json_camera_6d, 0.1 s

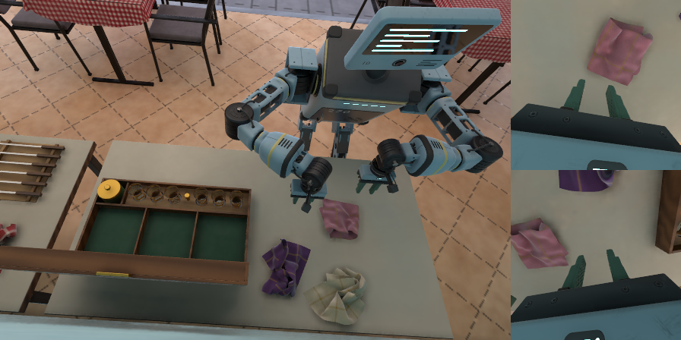R 168 112 968, -6 50 87, -100 -7 -3, 40. L 412 75 1006, -7 61 79, -100 -7 -3, 40. Base. Camera 1022, 6 -50 -86
{"right": {"position": [0.168, 0.112, 0.968], "rotation": [-0.046, 0.865, -0.500, -0.997, -0.072, -0.032], "gripper": 0.040}, "left": {"position": [0.412, 0.075, 1.006], "rotation": [-0.034, 0.786, -0.617, -0.997, -0.069, -0.032], "gripper": 0.040}, "base": [0.000, 0.000, 0.000]}

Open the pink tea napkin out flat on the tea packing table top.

{"right": {"position": [0.168, 0.112, 0.968], "rotation": [-0.046, 0.865, -0.499, -0.997, -0.071, -0.032], "gripper": 0.040}, "left": {"position": [0.412, 0.076, 1.006], "rotation": [-0.034, 0.786, -0.617, -0.997, -0.069, -0.032], "gripper": 0.040}, "base": [0.000, 0.000, 0.000]}
